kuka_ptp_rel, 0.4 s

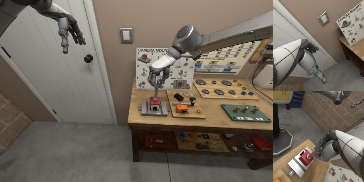R joints 120 56 -127 96 -11 53 90, 556 -79 179, 0 -2 -100, -28 96 -2, 6, tips 17 39 134, 25 62 135, 6 60 133, -11 47 60. L joints 75 69 -24 119 80 -110 58, 585 292 354, 0 0 -100, -100 0 0, 104, tips 9 10 133, 25 -112 135, 7 -113 135, -11 -113 131. Torso joints 646. Base. Camera 141 5 484, 77 4 -64, 5 -100 0

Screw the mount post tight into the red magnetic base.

R: PTP_REL {A1 14.83, A2 0.21, A3 -14.72, A4 15.23, A5 -10.40, A6 -33.19, A7 49.38}
R: GRIP(0.0)
R: SET_thumb({thumb_x 0.0, thumb_y -13.2, thumb_z 5.9})
R: SET_index({index_x 1.4, index_y 6.9, index_z 3.0})
R: SET_middle({middle_x -0.1, middle_y 4.2, middle_z 1.8})
L: PTP_REL {A1 -0.10, A2 0.00, A3 -0.02, A4 -0.16, A5 -0.08, A6 0.12, A7 -0.17}
